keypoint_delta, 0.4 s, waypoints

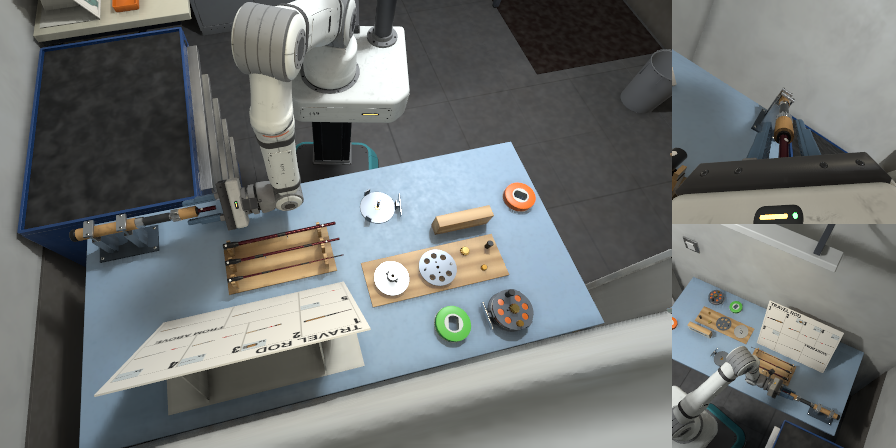R -328 770 372, -97 0 -23, -18 -64 75, 33. Base. Camera 866, 1 91 41, 100 -1 0

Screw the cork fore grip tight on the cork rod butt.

R500501501491519538510481460 B500500500
